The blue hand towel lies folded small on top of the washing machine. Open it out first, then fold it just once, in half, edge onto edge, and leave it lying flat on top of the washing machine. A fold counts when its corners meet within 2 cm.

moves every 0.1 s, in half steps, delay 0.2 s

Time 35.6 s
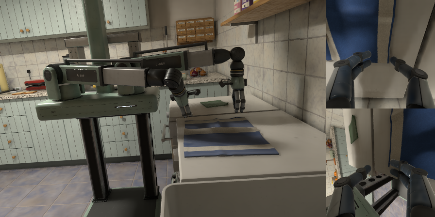C514 R524564503526568568501571429042t500470646i512529647m488529647e486520473 L582567501500600500507500600042t500531645i512471646m488471647e558507506

R491474390469504504500 L490458383
R491476371462504504500 L488466365
R489482359458504503500t500499500m500501500 L486474352498500500500t500501500
R489486350456506503500 L486480344
R488490346454506503500i500501500 L485488339
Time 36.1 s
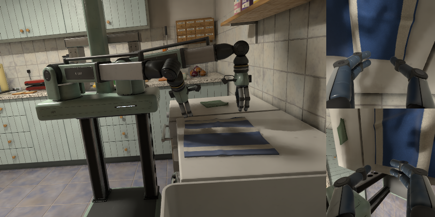C514 R523560485526580555498557418043t500470646i512530647m488529647e485512466 L581561482500600500507500600043t500531645i512470646m488470647e558502493

R488494344454506505500m500501500 L486494335498502500500
R488498344452506504500 L484498335
R490500345452506504500 L485504337
R489506348453506502500t500499500 L485508339t500501500i500499500m500499500
R488514354454504503500 L486516346
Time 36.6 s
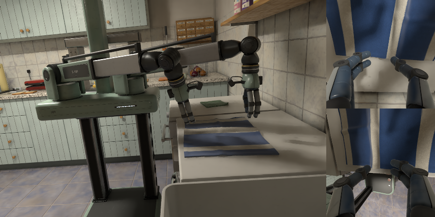C514 R521559454525593527494529405045t500469646i512530647m488530647e485504454 L578559450500600500507500600044t500531645i512470646m488470647e558500467

R488522363458504503500 L486522354
R490532373461504502500 L487532368
R493540390465504501500 L488542383498502500500
R495536419473504500500 L490538412
R494524452 L493524447
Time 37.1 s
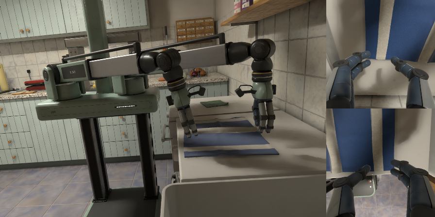C514 R519564426524597499491501400045t500468646i512531647m488530647e485504443 L576564421500600500507500600045t500532645i512469646m488469647e558503440

L494510478498500500500
hold
hold
hold
hold
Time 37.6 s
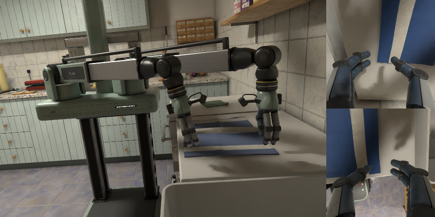C514 R518568417523597490489492401045t500468646i512531647m488530647e485509440 L575568413500600499508501600045t500532645i512469646m488469647e557507431

hold
hold
R500498502 L500496500
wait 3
R498500500 L498500502
R498516502 L498516500
R496536501500498500500 L498534500
R495548503 L498546500
R495548503 L498548498
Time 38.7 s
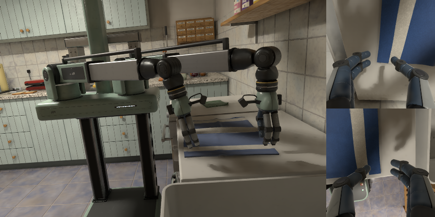C514 R519569418523597490489492401045t500468646i512531647m488530647e485509440 L575569413500600499508501600045t500532645i512469646m488469647e557508431

R495544503 L498544500
R496536501 L498536500
R498524502 L498524500
Rt500505500i500495500m500495500 L498512502t500495500i500505500m500505500
R499504506 L499502506
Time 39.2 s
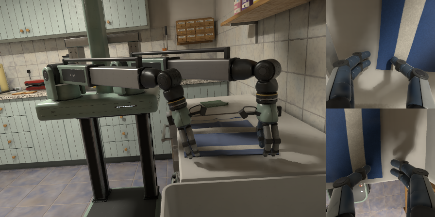C514 R518578418523597490490492401045t500468646i512531647m488530647e484517440 L575578412500600499508501600045t500532645i512469646m488469647e558516431

R500502510t500511500i500490500m500490500 L498500512t500490500i500510500m500510500
R501502515t500503500i500498500m500498500 L499500514t500497500i500502500m500502500
R501502516t500507498i500495499m500495499 L501500516t500493499i500504499m500505499
R500502518t500505500i500491500m500495500 L500500518t500491500i500509500m500505500
R500502520i500496500 L499500522t500496500i500504500
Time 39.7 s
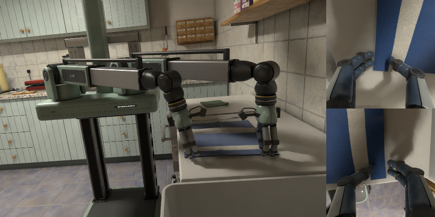C514 R518579420524597490490492401030t500477645i512523647m488523647e485518441 L575579414500600499508501600031t500524645i512476646m488476647e557517432

R499500522t500502501i500496500m500496500 L499500522t500497501i500504501
R500500520t500503501i500495500m500495500 L500500520t500497501i500505500m500505500
Rt500503501m500495500 Lm500505500
R500498508t500503501m500495500 L500496508t500497501i500506500m500505500
R499482504t500503501i500495500m500495500 L499482506t500497501i500505500m500505500
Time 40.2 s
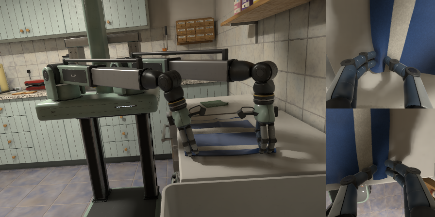C514 R518579424523597490490492401015t500485645i512516646m488517647e484519445 L576579418500600499508501600014t500515645i512484647m488483647e557517435

R500464502t500504501i500495500m500495500 L499462506t500497501i500505500m500505500
R498442498t500504500i500495500m500495500 L500442510t500496500i500505500m500505500
R498432498t500505500i500495500m500495500 L499432512t500495500i500506500m500505500
R497446497t500506500i500495500m500494500 L499446512t500495500i500506500m500506500
Ri500495500m500494500 L498466508t500494499i500507499m500506499
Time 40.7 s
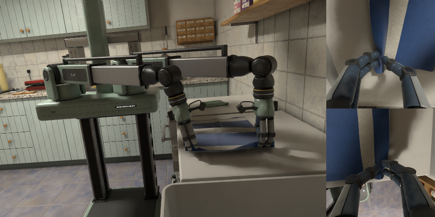C514 R519574424523597490490492401003t500490646i512509647m488511647e485515446 L576574419500600499508501600003t500510646i512490647m488489647e557514437

Rt500506500i500495500m500493500 Lt500497499i500508499m500507499
Rt500506499i500494500m500492499 Lt500498499i500509499m500507499
Rt500504498i500498499m500495498 L498496500i500504498m500508499
Rt500511495i500494497m500490496 Lt500493497i500506497m500504498
Rt500516493i500491496m500486494 Lt500487495i500510495m500508496
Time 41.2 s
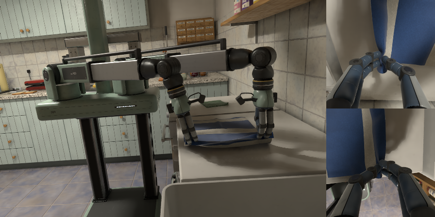C514 R519569424523597490490492401000t500493648i512504648m488509649e484510446 L576569421500600499508501600001t500511647i512494649m488493648e557508438

Rt500518491i500489495m500484493 Lt500482492i500513494m500511494
Lt500482492i500514494m500512494
L498498500
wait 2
L498498500
R500494502 L498494502
R501472513501500504500 L500476510
R502450527504500509500 L501454525
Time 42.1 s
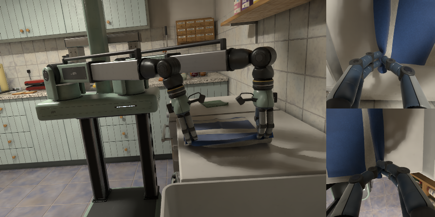C514 R519569424523597490490492401000t500495647i512499645m488509649e484510446 L576569420500600499508501600000t500510647i512494648m488494648e557508438

R507434553506500518500 L502438547
R509434575510500522500 L503432570502500500500
R512438599511500525500 L507434593
R513444613513500523500 L509440612
R515452624519498518500 L510450627
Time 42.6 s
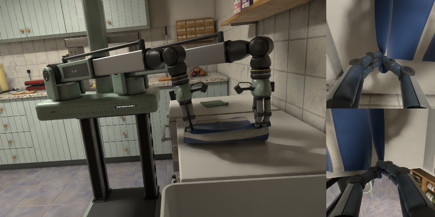C514 R520559432515599493491495401000t500495647i512499645m488509649e489502450 L577560428500600499508501600000t500510647i512494648m488494648e558501443

R513462630522498511500 L510462637
R513478632528498502500 L511478641
R513496632536500495500 L510496643
R512516627541500488500 L509514639
R511534621546500485500 L509532633
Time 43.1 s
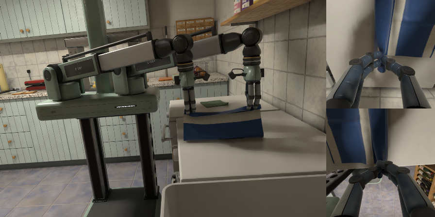C514 R523552457506600507492507401000t500495647i512499645m488509649e497494464 L579552454499600499508501600000t500510647i512494648m488494648e558494465

R509548610549500482500 L509546622
R509558600547500481500 L509558612
R508564586542500484500 L508562598
R507566575538500486500 L504564585
R505562562533500489500 L503560570
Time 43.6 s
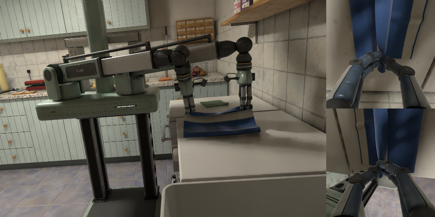C514 R526560481516592536494537407000t500495647i512499645m488508649e494503470 L582560479499600499508501600000t500510647i512494648m488494647e559500487

R502556549529500490500 L502554558
R501538533 L500536537
R499520516511500496500
R499506506
hold
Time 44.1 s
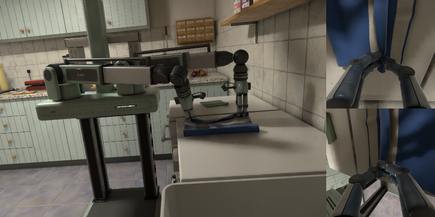C514 R527571492521582553497555416000t500495647i512499645m488508648e491518471 L582571491499600499508501600000t500510647i512494648m488494647e559509498

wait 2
R498498500
hold
R499502504502500498500 L499500504
R499508512507500497500 L499508512
R500516520511500496500 L500514518
R501518525515498495500 L501518523
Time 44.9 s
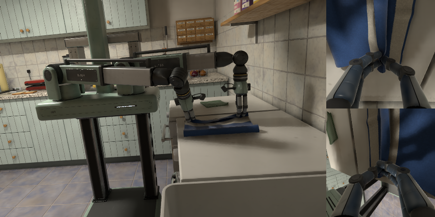C514 R527571493522581554498556417000t500495647i512499645m488508648e491520471 L582571491499600500508500600000t500510647i512494648m488494647e559510499

R499516522513498497500 L500516518500500498500
L499510512
R499504506504500499500
hold
hold
